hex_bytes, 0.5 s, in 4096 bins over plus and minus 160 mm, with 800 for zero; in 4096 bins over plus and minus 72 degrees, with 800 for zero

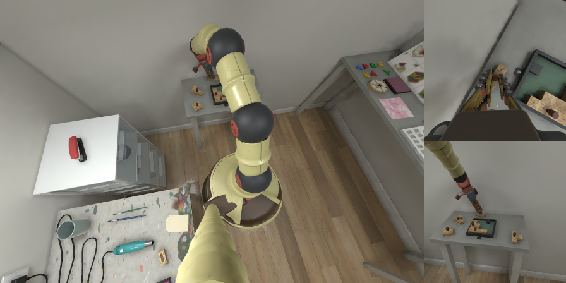R 2 770 799, 28 93 24, 66 -1 -75, 14. Camera 817, 0 93 36, 100 0 0

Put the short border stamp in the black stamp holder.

86C84472681F8017A8FFF
